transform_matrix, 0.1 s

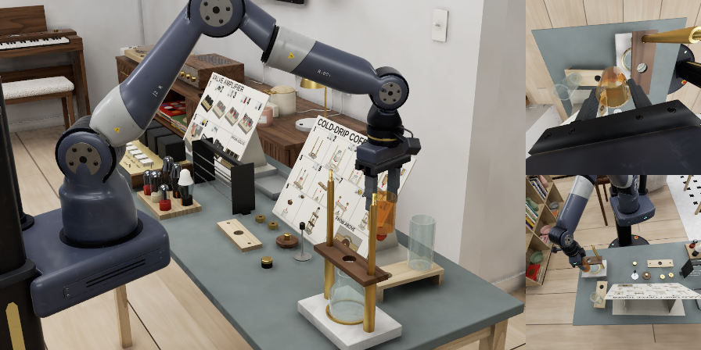R 459 -388 254, 0 0 -100, -100 2 0, 53. Base. Camera -497 -1098 762, 63 69 -36, 73 -68 -2
matrix: -0.021 -1.000 -0.003 0.459 -1.000 0.021 0.001 -0.388 -0.001 0.003 -1.000 0.254; gripper: 0.053
base: 0.000 0.000 0.000

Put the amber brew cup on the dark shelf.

matrix: -0.143 -0.990 -0.004 0.441 -0.990 0.143 0.002 -0.387 -0.001 0.004 -1.000 0.255; gripper: 0.047
